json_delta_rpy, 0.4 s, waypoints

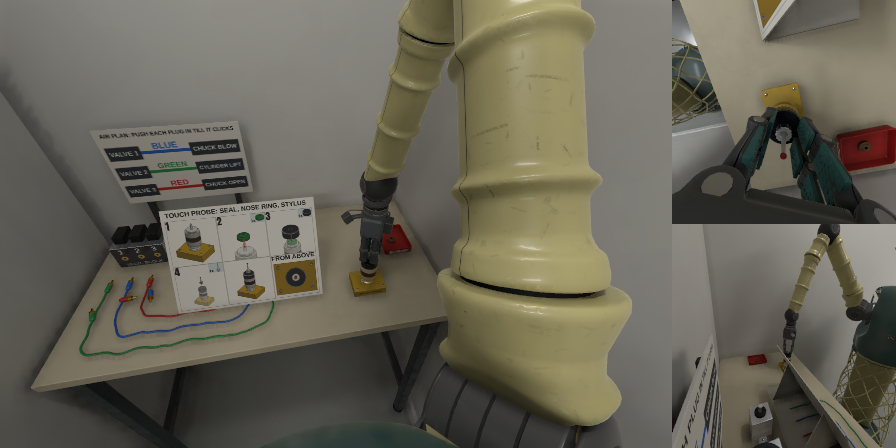R 498 -498 147, 0 1 -100, 53 -85 -1, 30. Base. Head -40 40. Camera 116 -55 738, 59 -49 -64, -64 -77 0

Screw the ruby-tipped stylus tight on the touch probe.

{"arm": {"position": {"x": -0.6, "y": 0.0, "z": -0.6}, "rotation": {"roll": -0.3, "pitch": -0.2, "yaw": 32.3}, "grip": 0.00}, "base": {"forward": 0.3, "left": 0.1, "turn_left": 0.0}, "head": {"pan": 0.2, "tilt": -0.1}}
